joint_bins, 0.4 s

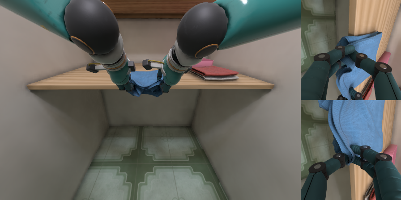R joints 99 48 -89 118 20 -74 104, 569 -28 827, 78 18 -61, 61 2 79, 0, tips 0 -8 145, 12 6 146, -12 7 145. L joints 110 52 -102 123 -155 80 116, 560 98 830, 79 1 -62, 62 2 79, 0, tips 0 5 144, 12 -1 145, -12 -7 146. Torso joints 398. Base. Head 2 28. Camera 189 3 952, 88 3 -47, 3 -100 0

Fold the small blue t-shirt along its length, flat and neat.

130 128 129 129 132 127 127 0 128 128 128 128 128 128 128 128 128 132 130 127 129 132 127 128 0 128 128 128 128 128 128 128 128 128 129 128 128 128 128 128
